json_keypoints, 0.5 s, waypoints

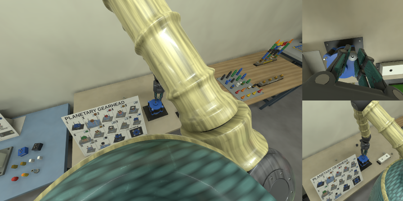R 593 -273 123, 0 0 -100, -41 -91 0, 21. Base. Head -21 53. Camera 119 -27 793, 55 -22 -80, -37 -93 0
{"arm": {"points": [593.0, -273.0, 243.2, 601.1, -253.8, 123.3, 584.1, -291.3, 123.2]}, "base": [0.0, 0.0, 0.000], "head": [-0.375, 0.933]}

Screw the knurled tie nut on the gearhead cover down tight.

{"arm": {"points": [593.2, -274.1, 243.1, 604.9, -248.2, 123.1, 580.2, -298.7, 123.0]}, "base": [0.0, 0.1, 0.000]}
